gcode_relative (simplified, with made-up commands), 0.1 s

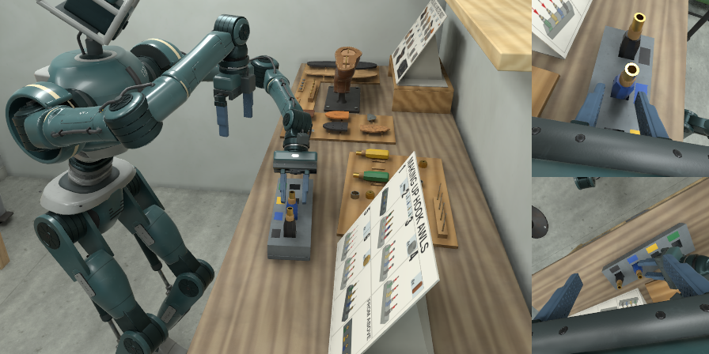R 417 2 1114, 0 0 -100, 0 100 0, 110. L 539 59 901, 23 -68 -70, -95 -32 0, 42. Base. Camera 938 -950 1565, -37 79 -48, 91 42 -2

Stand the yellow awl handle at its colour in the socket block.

T2 G91 G1 X0.6 Y13.7 Z8.2 A2.3 B-2.4 C-1.0 S45.0
